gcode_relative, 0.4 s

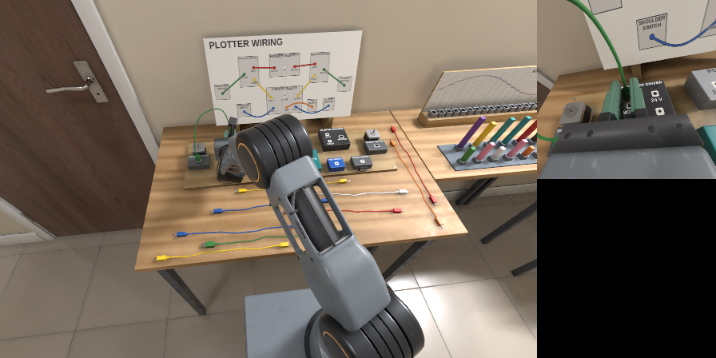R 683 211 95, 98 0 -21, 0 -100 0, 14. Base. Head -7 52. Camera 16 158 692, 62 -7 -78, -11 -99 0

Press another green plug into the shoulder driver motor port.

G91 G1 X1.0 Y0.2 Z-3.3 A0.0 B0.0 C0.0 S0.0
